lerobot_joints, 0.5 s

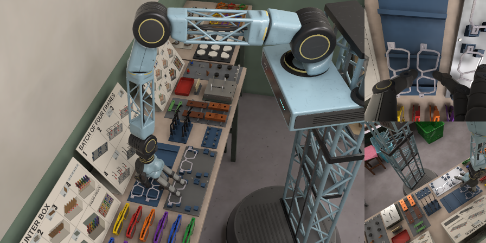R joints 7 77 10 98 -50 12 -112, 638 25 29, -4 1 -100, -92 38 4, 36, tips 0 -31 176, 30 122 159, 0 28 178, -30 122 159. Torso joints 859. Camera 532 1026 1390, -3 -71 -71, -99 11 -7
{"j1.pos": 6.7, "j2.pos": 76.6, "j3.pos": 10.2, "j4.pos": 97.8, "j5.pos": -49.8, "j6.pos": 12.2, "j7.pos": -112.3, "grip.pos": 23, "thumb_x.pos": 0.0, "thumb_y.pos": -30.6, "thumb_z.pos": 175.6, "index_x.pos": 30.3, "index_y.pos": 122.1, "index_z.pos": 159.3, "middle_x.pos": 0.0, "middle_y.pos": 28.5, "middle_z.pos": 178.1, "ring_x.pos": -30.3, "ring_y.pos": 122.1, "ring_z.pos": 159.3, "t1.pos": 859.5}

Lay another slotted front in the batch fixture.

{"j1.pos": 6.7, "j2.pos": 76.8, "j3.pos": 10.1, "j4.pos": 97.7, "j5.pos": -49.8, "j6.pos": 12.1, "j7.pos": -112.3, "grip.pos": 17, "thumb_x.pos": 0.0, "thumb_y.pos": -24.4, "thumb_z.pos": 175.5, "index_x.pos": 30.3, "index_y.pos": 125.3, "index_z.pos": 156.7, "middle_x.pos": 0.0, "middle_y.pos": 21.3, "middle_z.pos": 178.1, "ring_x.pos": -30.3, "ring_y.pos": 125.3, "ring_z.pos": 156.7, "t1.pos": 859.5}
